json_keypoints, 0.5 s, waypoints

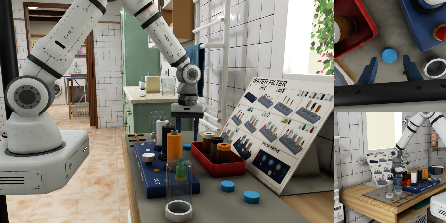R 530 121 56, -1 0 -100, -97 23 1, 49. Base. Camera 422 -761 309, 4 98 -18, 100 -4 0
{"arm": {"points": [531.4, 121.0, 176.3, 563.9, 113.0, 56.1, 497.1, 128.5, 56.6]}, "base": [0.0, 0.0, 0.000]}

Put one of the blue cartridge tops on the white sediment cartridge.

{"arm": {"points": [531.5, 118.6, 145.9, 564.5, 111.5, 25.7, 497.7, 126.9, 26.0]}}
